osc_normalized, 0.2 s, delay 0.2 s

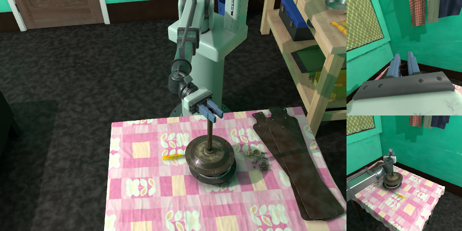R 670 586 357, 21 98 0, 98 -21 0, 21. Camera 1347 1049 1252, -48 -48 -74, -66 75 -5

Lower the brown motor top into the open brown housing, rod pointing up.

[-0.015, 0.023, -0.024, 0.000, 0.000, 0.000, 1.00]
